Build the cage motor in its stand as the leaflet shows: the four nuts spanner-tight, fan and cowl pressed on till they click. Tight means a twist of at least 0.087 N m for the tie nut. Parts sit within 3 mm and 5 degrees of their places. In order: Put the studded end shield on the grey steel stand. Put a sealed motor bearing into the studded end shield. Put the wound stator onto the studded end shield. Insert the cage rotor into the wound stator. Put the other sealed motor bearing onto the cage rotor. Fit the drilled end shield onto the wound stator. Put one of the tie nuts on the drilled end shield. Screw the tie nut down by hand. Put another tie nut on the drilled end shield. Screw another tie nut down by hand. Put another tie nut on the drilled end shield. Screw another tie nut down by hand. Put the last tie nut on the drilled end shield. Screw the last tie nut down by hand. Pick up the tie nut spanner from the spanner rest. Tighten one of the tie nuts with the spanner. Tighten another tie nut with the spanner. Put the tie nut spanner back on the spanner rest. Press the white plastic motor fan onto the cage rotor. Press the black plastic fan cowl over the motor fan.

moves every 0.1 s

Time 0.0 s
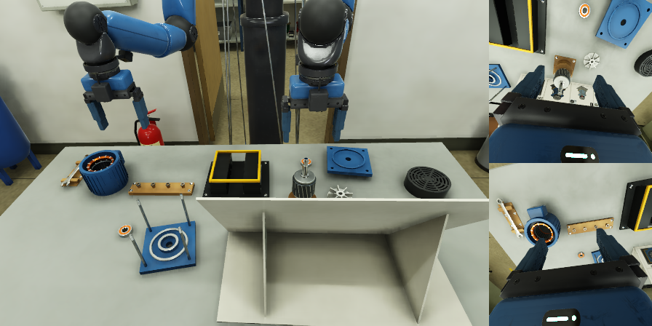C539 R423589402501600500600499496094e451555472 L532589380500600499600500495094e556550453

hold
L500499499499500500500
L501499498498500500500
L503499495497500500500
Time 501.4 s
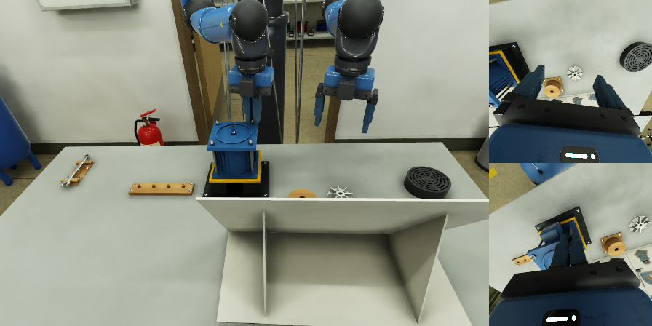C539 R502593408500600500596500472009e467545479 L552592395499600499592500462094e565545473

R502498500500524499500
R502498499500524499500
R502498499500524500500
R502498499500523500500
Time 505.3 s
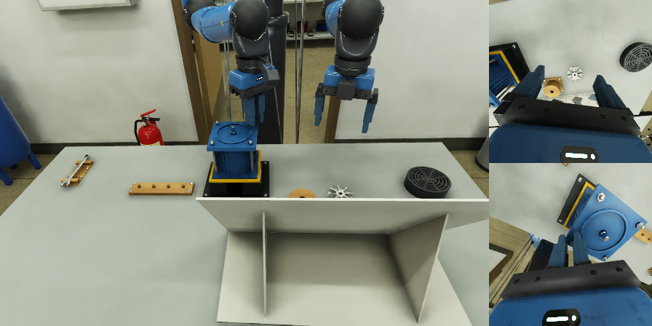C539 R502591404499600499420499441015e468545476 L552592395499600499592500462094e565545473

R501498500500490500500
R501499501501485500500
R501499502501480500500
R501499502500476500500
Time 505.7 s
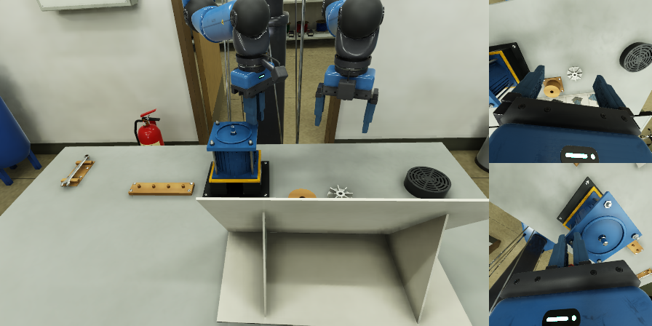C539 R503591404499600500435499424015e468544476 L552592395499600499592500462094e565545473

R501500502500475500500
R501500502500475500500
R501499501500475500500
R501499501500475500500
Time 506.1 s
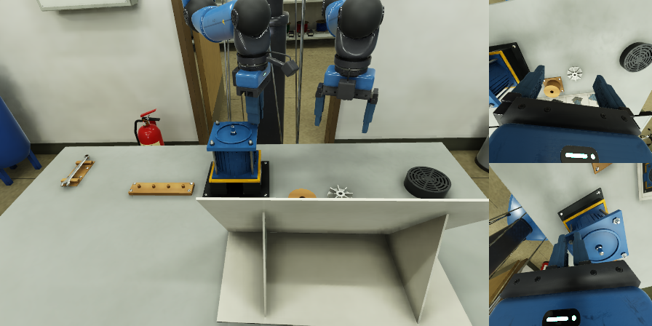C539 R503591405500600499468499405015e468545476 L552592395499600499592500462094e565545473

R500500501500475500500
R500500502500475500500
R500499501500475500500
R500499501500475500500
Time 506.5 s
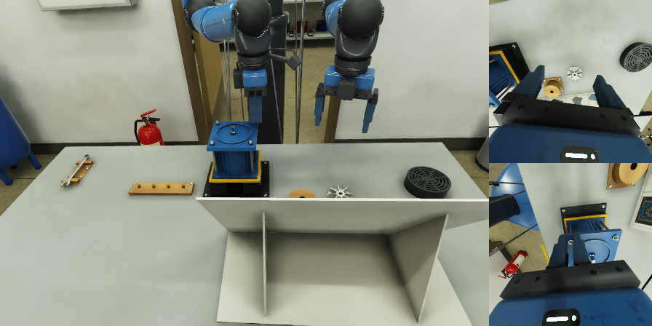C539 R503591406500600499507499400015e468545476 L552592395499600499592500462094e565545473

R500500502500476500500
R500500502500476500500
R500499501500475500500
R499499501500475500500
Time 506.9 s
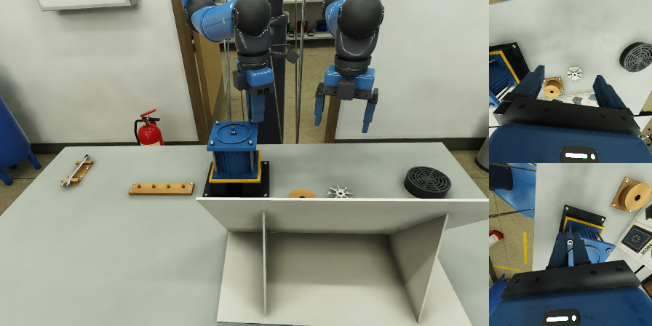C539 R503591406500600499543499410015e468545477 L552592395499600499592500462094e565545473

R498500502500475500500
R498500502500475500500
R499500502500475500500
R499500502501476500500
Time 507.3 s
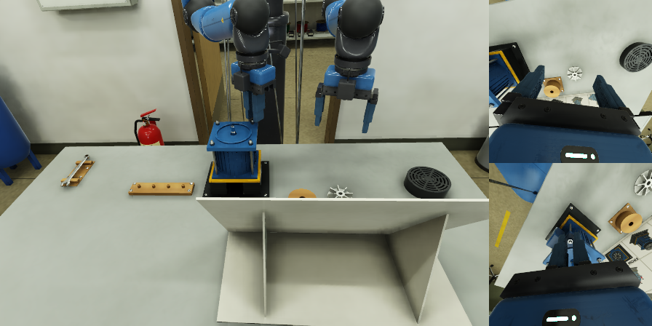C539 R502591407500600499574499433015e467545478 L552592395499600499592500462094e565545473

R499500502501475500500
R499500501500475500500
R498500500500475500500
R498500500500475500500
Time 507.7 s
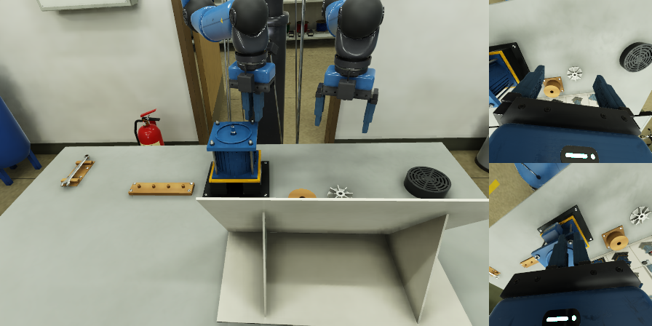C539 R502591407500600500592500461015e467545478 L552592395499600499592500462094e565545473

R498500501500475500500
R498500501500476500500
R498499500500476500500
R499499500500475500500
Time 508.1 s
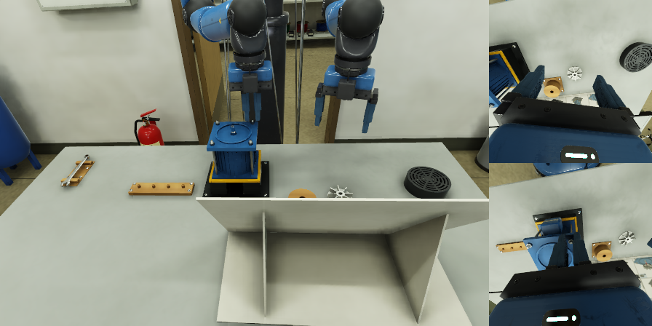C539 R501591408501600500600499503015e467545479 L552592395499600499592500462094e565545473

R499500500500475500500
R498500499500475500500
R498499499500475500500
R499499499500478500500
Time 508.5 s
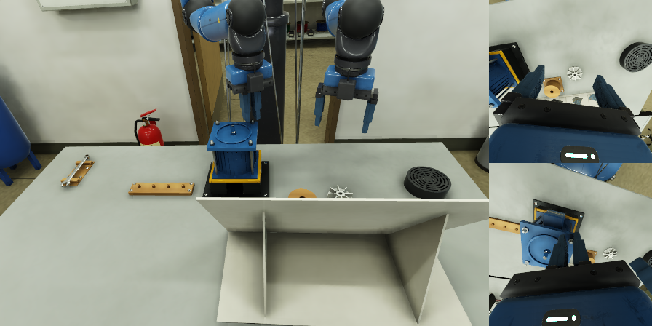C539 R500591407500600501591499541015e467545479 L552592395499600499592500462094e565545473

R499500500500483500500
R499501500500489500500
R499503500500494500500
R499505500
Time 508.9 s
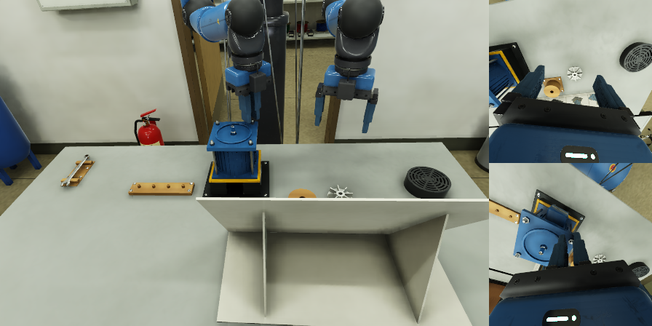C539 R500591407500600501582499558015e466545479 L552592395499600499592500462094e565545473

R500505501
R501504500
hold
R500502500
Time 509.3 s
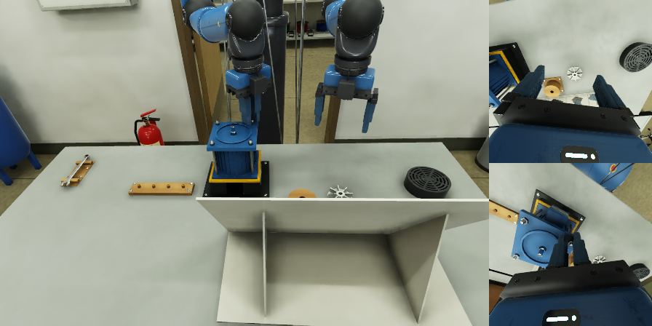C539 R500593407500600500582499558015e466545479 L552592395499600499592500462094e565545473

hold
hold
R500501500500500500497
hold
hold
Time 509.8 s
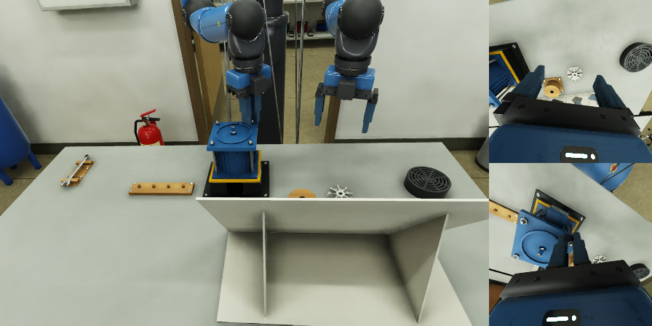C539 R500593407500600500582500558015e466545479 L552592395499600499592500462094e565545473

hold
hold
R500500500500500500497
R500500500
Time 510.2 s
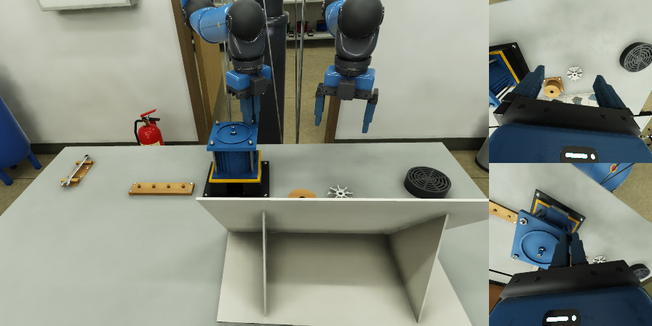C539 R500593407500600500582500558010e466545479 L552592395499600499592500462094e565545473

hold
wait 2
R500500500500505500496
R500500500500511500500
R501500500500517500500
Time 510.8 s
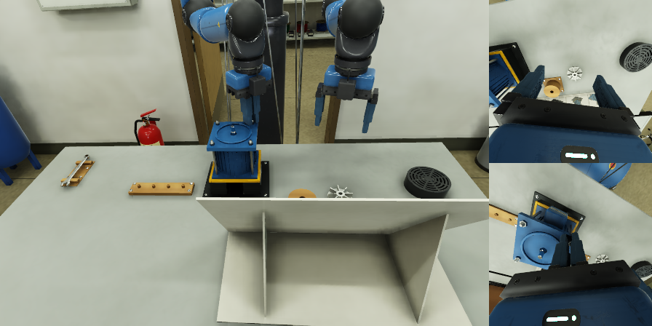C539 R500593407500600500586499551009e466545479 L552592395499600499592500462094e565545473

R501501501500522500509
R501501501500524500500
R502501501500524500500
R502501501500524500500
